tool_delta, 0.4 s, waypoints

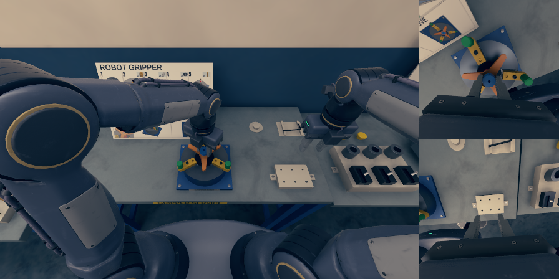R 302 463 301, 0 100 0, 100 0 0, 40. L -19 526 331, 0 100 1, 84 0 -54, 28. Base. Head 0 54. Camera 645, 0 81 58, 100 0 0

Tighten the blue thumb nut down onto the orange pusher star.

R500500500 L498501500500500606472 B500500500
